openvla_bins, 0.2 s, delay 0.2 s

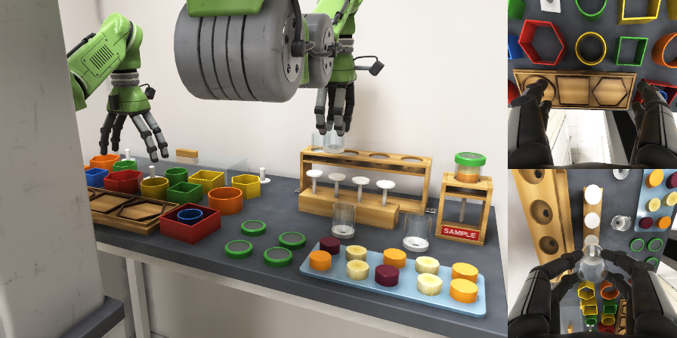R 169 -88 860, 2 95 30, -44 28 -85, 24, tips 19 -20 146, 18 20 146, -18 21 146, -18 -21 146. L -277 -41 942, 2 95 31, 90 12 -43, 126, tips 18 74 147, 18 -74 147, -18 -74 147, -18 74 147. Base. Camera 387, -2 -95 -31

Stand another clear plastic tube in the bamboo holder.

142 121 150 128 128 128 18 128 128 128 128 128 128 128 128 128 128 128 128 128 128 128 128 128 128 255 128 128 128 128 128 128 128 128 128 128 128 128 128 128 128
